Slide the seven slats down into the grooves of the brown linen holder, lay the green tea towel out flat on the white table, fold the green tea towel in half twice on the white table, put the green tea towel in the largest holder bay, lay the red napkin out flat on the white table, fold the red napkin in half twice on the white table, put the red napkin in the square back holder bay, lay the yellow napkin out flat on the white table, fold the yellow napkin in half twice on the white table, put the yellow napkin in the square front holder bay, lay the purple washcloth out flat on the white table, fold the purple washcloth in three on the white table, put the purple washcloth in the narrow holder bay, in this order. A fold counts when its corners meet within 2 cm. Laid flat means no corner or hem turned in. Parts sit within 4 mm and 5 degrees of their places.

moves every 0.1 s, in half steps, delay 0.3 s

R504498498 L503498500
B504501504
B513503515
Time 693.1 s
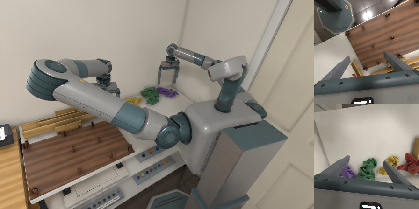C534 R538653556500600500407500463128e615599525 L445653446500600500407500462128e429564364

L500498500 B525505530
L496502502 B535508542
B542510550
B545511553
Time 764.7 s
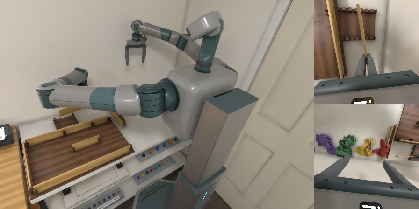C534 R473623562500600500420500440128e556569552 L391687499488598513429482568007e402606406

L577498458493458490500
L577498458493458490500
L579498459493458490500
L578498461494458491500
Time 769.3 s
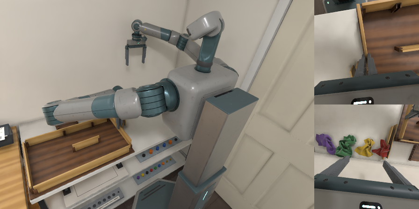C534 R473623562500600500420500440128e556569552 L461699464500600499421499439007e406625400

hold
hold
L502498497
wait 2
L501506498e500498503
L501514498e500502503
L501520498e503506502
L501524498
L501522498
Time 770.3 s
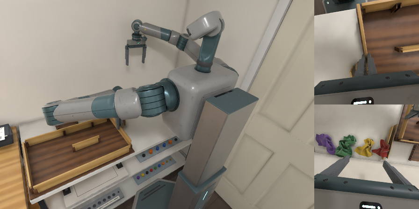C534 R473623562500600500420500440128e556569552 L461699464500600499420499439007e406625399

L501520498
L501516498
L501512498
L501510498
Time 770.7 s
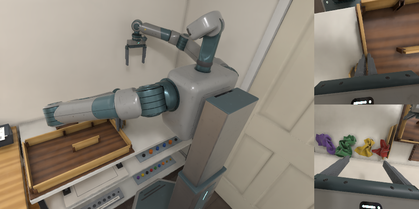C534 R473623562500600500420500440128e556569552 L461703464500600499420499439007e407626399

L501508498
hold
hold
L501502498500498500508
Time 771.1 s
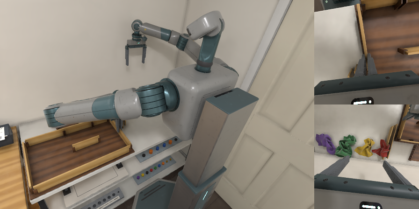C534 R473623562500600500420500440128e556569552 L461706464500600499421499439007e407628399

hold
L501502498500500500514
L501502498500500500506
hold
hold
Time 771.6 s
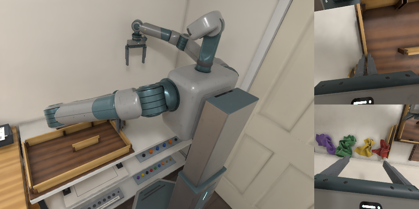C534 R473623562500600500420500440128e556569552 L461706464500600499421499439008e407628399

L503496500500500500506
L503494500
L502486501
L502470501
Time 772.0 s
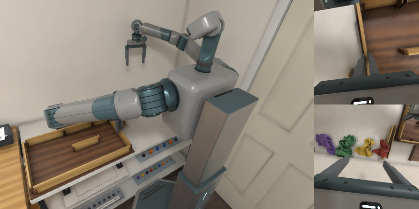C534 R473623562500600500420500440128e556569552 L461706464500600499421500439014e408628399

L502456501
L503452500
L502456497
L502470497
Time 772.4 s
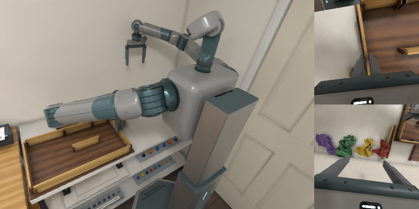C534 R473623562500600500420500440128e556569552 L461705464500600499421500439020e407627399

L504484498
hold
hold
hold
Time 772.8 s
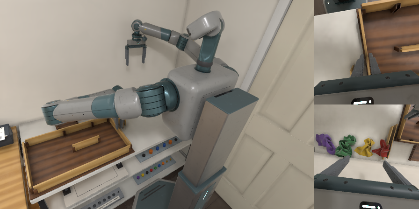C534 R473623562500600500420500440128e556569552 L461698464500600499421500439020e406624399

L497496510
L492496527
L484494551
L480492573e507488553
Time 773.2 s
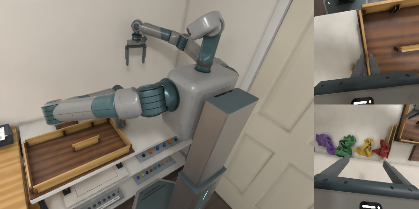C534 R473623562500600500420500440128e556569552 L461697464500600499421500439020e406624399

L475492589
L470490598
L470490603502500501500
L471488604
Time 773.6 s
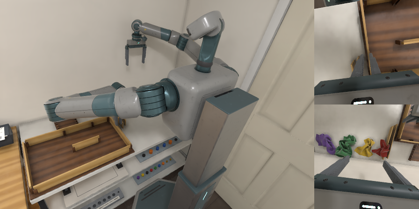C534 R473623562500600500420500440128e556569552 L458696473500600499421500439020e407623404

L472490602
L472494597
L472502582
L476508567
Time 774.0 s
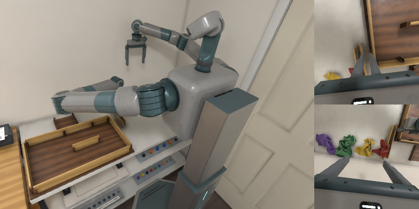C534 R473623562500600500420500440128e556569552 L453695488500600499421499439020e409621415

L480510545
L488512526
L494508511
hold
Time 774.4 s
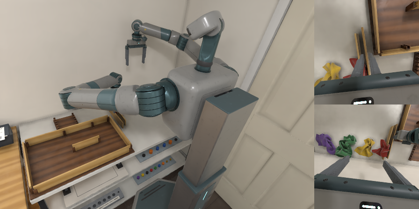C534 R473623562500600500420500440128e556569552 L447696504500600499421500439020e412621425

L502500501502502501500
hold
L501498498
hold
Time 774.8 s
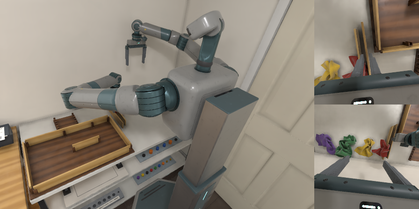C534 R473623562500600500420500440128e557569552 L446697506500600499421500439020e414622428

L501506498e501498506
L502522497
L501536496
L499544494
L499544494500498500503
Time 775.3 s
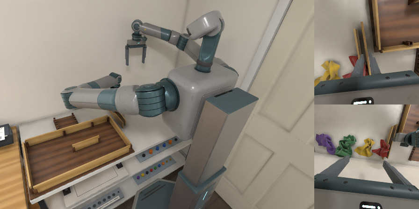C534 R473623562500600500420500440128e556569552 L446697506500600500420500440020e414622427

L501538496
L501528496500500500496
L501514498
hold
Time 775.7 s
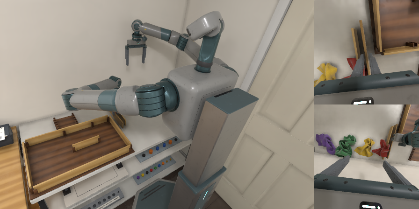C534 R473623562500600500420500440128e556569552 L446704506500600500420500440022e414624427

hold
L501498498500500500495
hold
hold
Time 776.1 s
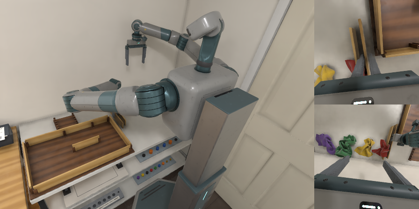C534 R473623562500600500420500440128e556569552 L446708505500600499420500440018e415626427

hold
L503498500500500500496
hold
hold
L501498498
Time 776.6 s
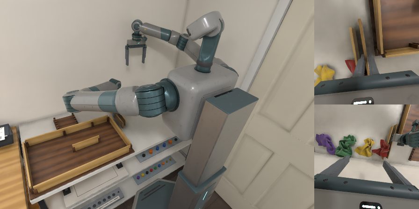C534 R473623562500600500420500440128e556570552 L445708505500600499420500440013e415626427

hold
hold
L501498498499500502491
hold
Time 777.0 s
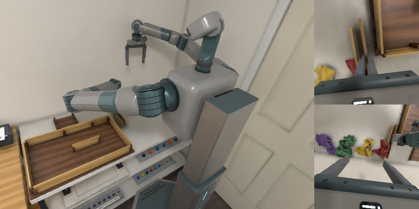C534 R473623562500600500420500440128e556570552 L446708505500600499420500440009e415626427

hold
hold
hold
hold
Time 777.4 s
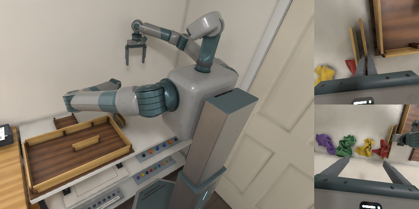C534 R473623562500600500420500440128e556570552 L446708505500600499420499440007e415626427

L501494498
L500486497
L496474495
L495464494
L495452494
L496442495
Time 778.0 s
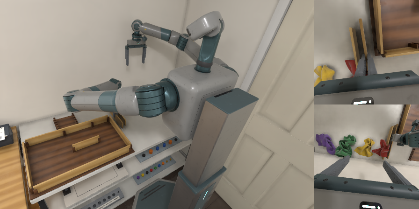C534 R473623562500600500420500440128e556570552 L445708505500600499420499440007e415626427

L496434495
L498430493e487462497
L493432487e484462491
L488440476e482466481
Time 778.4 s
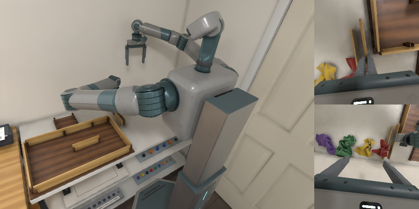C534 R473623562500600500420500440128e556569552 L444701505499600499420499440007e413623426

L481458453e474478458
L472472431e470484434
L464486409500498500500e466490413
L459494398e468490400
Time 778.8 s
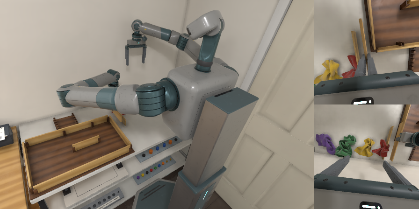C534 R473623562500600500420500440128e557569552 L443690503499600499420499440007e411617424

L459498393e470490394
L459498393e474486392
L457498394500500500500
L457498394
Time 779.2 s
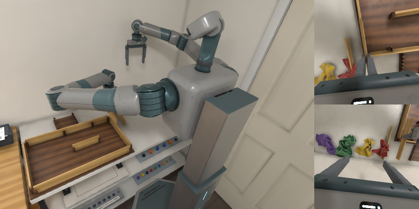C534 R473623562500600500420500440128e556569552 L438687492499600500420499439007e405614411

L457498394
L459498393
L459498393
L457496392
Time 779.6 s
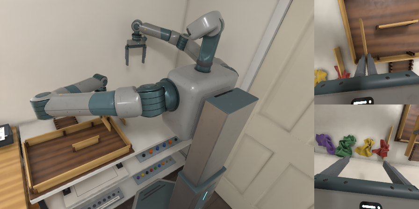C534 R473623562500600500420500440128e556569552 L431687474499600500421499439007e401612391

L457496394
L457496394
L457498394
L456500393
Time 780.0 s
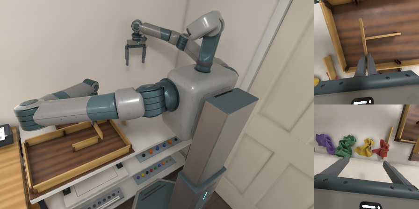C534 R473623562500600500420500440128e556569552 L424687456499600500421500439007e401608372

L456500393
L457498394
L459498398
L463498406
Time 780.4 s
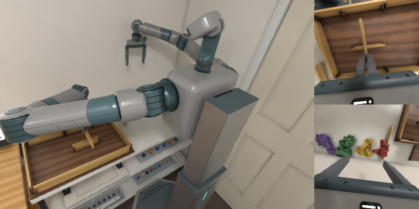C534 R473623562500600500420500440128e556569552 L415687436500600500421500439007e404602352

L471506425
L480512447
L492518471
L497522488
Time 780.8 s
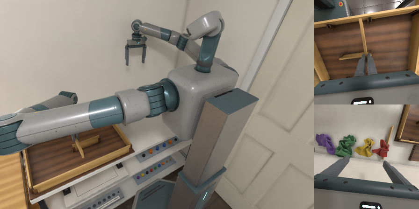C534 R473623562500600500420500440128e556570552 L408688418500600500421500439007e410595336

L500524497
L501522498
L503518500
L503512500
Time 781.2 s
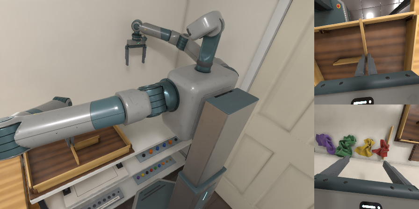C534 R473623562500600500420500440128e556570552 L405691412500600500421500439007e412593332

hold
L503500500
hold
hold
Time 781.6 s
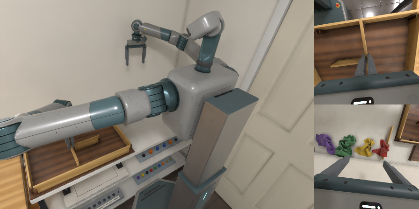C534 R473623562500600500420500440128e556570552 L405694412500600499421499439007e412595333

hold
L504498501
hold
L504500501
L503502500
L503504500
L503506500
